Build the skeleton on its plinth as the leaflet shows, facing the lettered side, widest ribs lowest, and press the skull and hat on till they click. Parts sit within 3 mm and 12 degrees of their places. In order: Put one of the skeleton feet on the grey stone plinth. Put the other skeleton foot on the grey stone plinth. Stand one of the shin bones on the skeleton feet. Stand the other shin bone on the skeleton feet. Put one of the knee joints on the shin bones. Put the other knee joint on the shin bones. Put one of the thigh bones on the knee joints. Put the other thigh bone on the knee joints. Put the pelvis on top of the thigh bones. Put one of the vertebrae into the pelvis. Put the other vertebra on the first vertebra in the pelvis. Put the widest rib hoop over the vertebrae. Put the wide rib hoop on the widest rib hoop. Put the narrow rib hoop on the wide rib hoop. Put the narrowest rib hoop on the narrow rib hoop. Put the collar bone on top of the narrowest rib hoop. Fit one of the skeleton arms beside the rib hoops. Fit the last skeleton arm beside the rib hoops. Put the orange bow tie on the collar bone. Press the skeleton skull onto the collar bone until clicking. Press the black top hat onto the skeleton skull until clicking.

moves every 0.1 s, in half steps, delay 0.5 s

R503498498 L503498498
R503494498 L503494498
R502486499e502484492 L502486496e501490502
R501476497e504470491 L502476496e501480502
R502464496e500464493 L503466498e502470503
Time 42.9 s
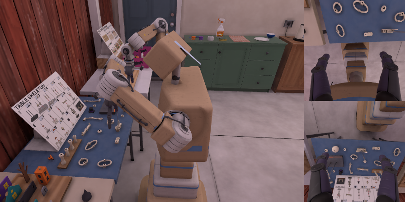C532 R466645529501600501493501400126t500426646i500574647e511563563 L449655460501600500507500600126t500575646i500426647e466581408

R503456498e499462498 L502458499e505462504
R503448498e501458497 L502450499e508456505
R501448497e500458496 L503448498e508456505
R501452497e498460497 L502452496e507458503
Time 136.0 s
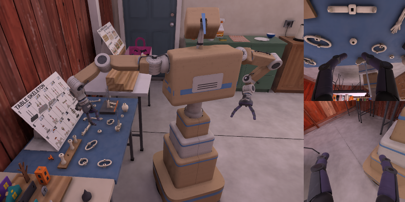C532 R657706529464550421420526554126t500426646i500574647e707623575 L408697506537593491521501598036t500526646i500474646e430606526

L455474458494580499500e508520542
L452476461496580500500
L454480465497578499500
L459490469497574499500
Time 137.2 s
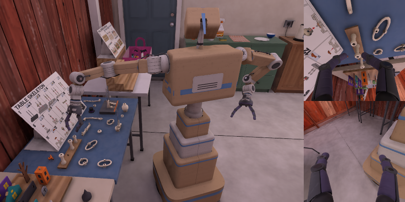C532 R657706529464550421420526554126t500426646i500574647e707623575 L382691479484590459594500465036t500526646i500474646e433621540

hold
hold
hold
hold
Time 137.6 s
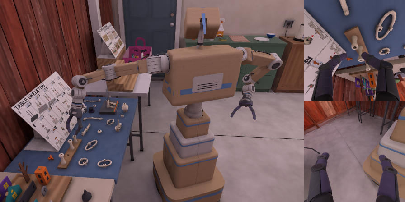C532 R657706529464550421420526554126t500426646i500574647e707623575 L381695478480589460589500455036t500526646i500474646e434625540

L504496500
hold
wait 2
L501512497
L502526496499500498500
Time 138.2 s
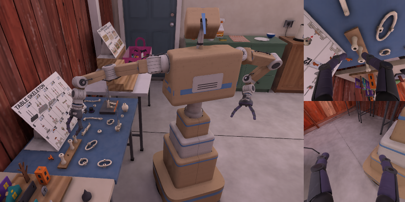C532 R657706529464550421420526554126t500426646i500574647e707623575 L382696478480590461590501455036t500526646i500474646e434625540

L502532496
L502534499
L502528499
L503520501
L500512500
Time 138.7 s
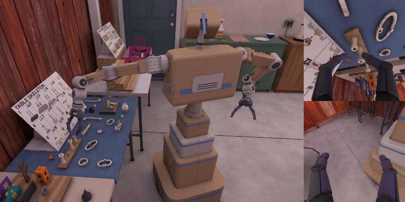C532 R657706529464550421420526554126t500426646i500574647e707623575 L382697479480590461590501455036t500526646i500474646e434626540

L500506500
L502502499
hold
hold
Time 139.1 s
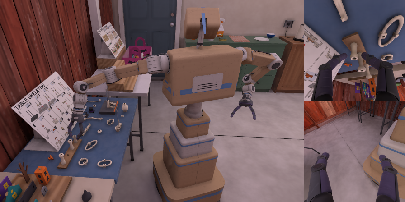C532 R657706529464550421420526554126t500426646i500574647e707623575 L382705478480590460590500455036t500526646i500474646e435630539

Lt500496500i500504500
L501498497
Li500504500
Lt500496500i500504500
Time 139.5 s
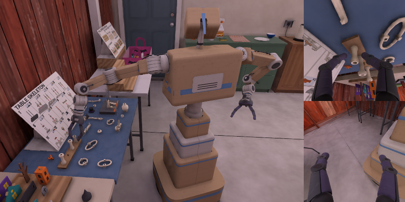C532 R657706529464550421420526554126t500426646i500574647e707623575 L382707479480590460590500455036t500526646i500474646e435631538

L501496497i500504500
Lt500496500i500504500
Lt500496500i500504500
L502498499t500496501i500504501
Lt500496500i500504500
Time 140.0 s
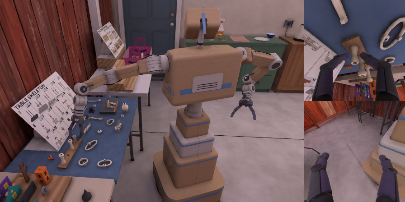C532 R657706529464550421420526554126t500426646i500574647e707623575 L382708478480590460590500455028t500522645i500477646e435631538

Lt500496500i500505500
Lt500495500i500505500
Lt500499500i500501500
Lt500496498i500508497
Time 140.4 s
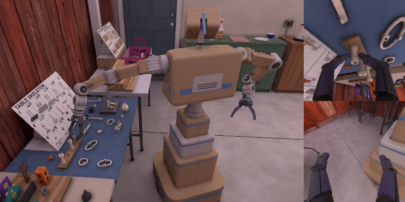C532 R657706529464550421420526554126t500426646i500574647e707623575 L382707478480590460590500455019t500518645i500482646e435631538

Lt500491495i500515493
Lt500487494i500519491
Lt500488495
Lt500488495i500518492
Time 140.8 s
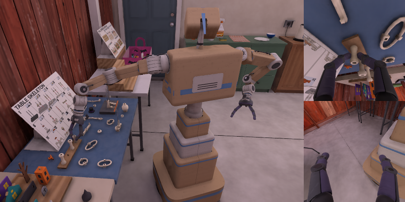C532 R657706529464550421420526554126t500426646i500574647e707623575 L382707478480590460590500455012t500514647i500485647e435631538

hold
hold
hold
L502482499
L502462499
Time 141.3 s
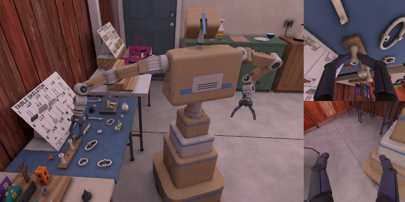C532 R657706529464550421420526554126t500426646i500574647e707623575 L382707478480590460590500455009t500513645i500487646e435631538

L504440502
L505424508
L512416523
L518414543
L524426568e522468569
L530444582500498500500e532464581
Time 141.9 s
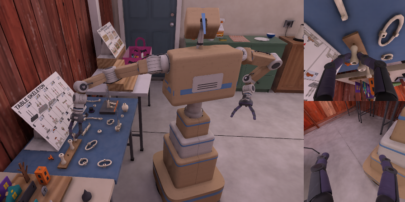C532 R657706529464550421420526554126t500426646i500574647e707623575 L382702478480589460589500455009t500513645i500487646e435629539

L534458592e540456586
L533464598498498501500e550458587
L533466598e558456582
L534466596497498499500e562460572
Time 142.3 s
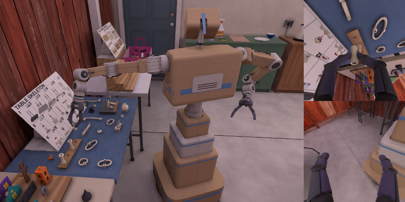C532 R657706529464550421420526554126t500426646i500574647e707623575 L384685486480589460589500455009t500513645i500487646e436623547

L535466598
L534466596499498498500
L534464596500498500500e563458548
L534466596500498500500e563454541
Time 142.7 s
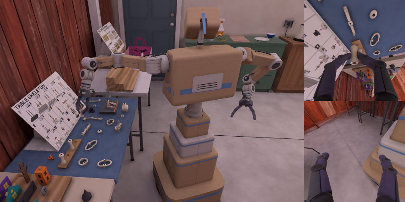C532 R657706529464550421420526554126t500426646i500574647e707623575 L391676507479589459590501456009t500513645i500487646e444614565

L532464593500498500500e557460531
L533464595e556456526
L532464593e550448516
L532464596502498499500e540450508
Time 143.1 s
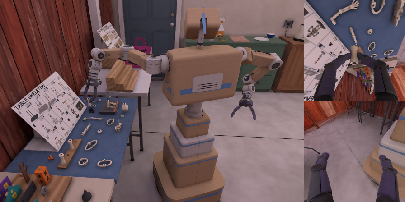C532 R657706529464550421420526554126t500426646i500574647e707623575 L399668531479588458590501457009t500513645i500487646e461604582

L531468594e532454501
L529472592502498499500e523452495
L528476591e511458491
L527484585
